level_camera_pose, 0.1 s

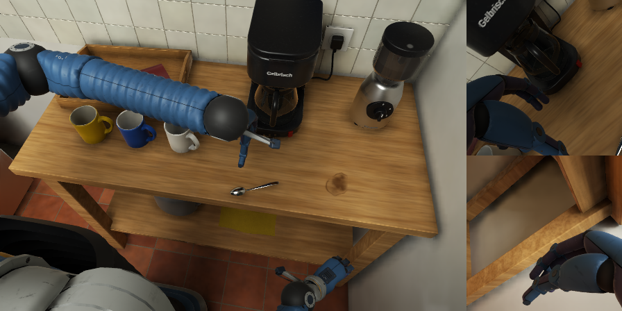R 296 1052 244, 40 91 14, 70 -40 59, 15, tips 15 27 144, 23 56 142, 6 56 142, -11 57 138. L 19 690 472, 1 100 -6, -23 -6 -97, 89, tips 15 6 142, 24 -98 142, 6 -98 142, -9 -31 70. Camera 1667, -1 84 55, 100 2 0
R574763311540591514570460559015t500500500i500500500m500500500r500500500 L505673368501600494477494403089t500500500i500500500m500500500r500500500

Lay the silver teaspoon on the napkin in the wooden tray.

L509676364504600493489494401072t500492501i500510500m500511500
